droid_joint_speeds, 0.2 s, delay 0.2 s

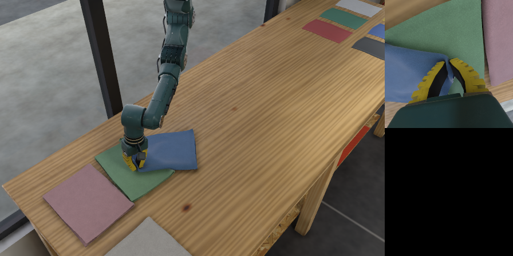R joints 60 -21 58 51 -4 -84 -50, 121 -363 30, -2 -10 -99, -17 -98 10, 3. Torso joints 493. Base. Camera 831 -831 1026, -48 53 -70, 74 67 -1

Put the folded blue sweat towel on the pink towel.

[0.01, 0.03, -0.01, -0.02, 0.00, 0.00, -0.01, 0.96, 0.000, 0.000, 0.005, 0.00]
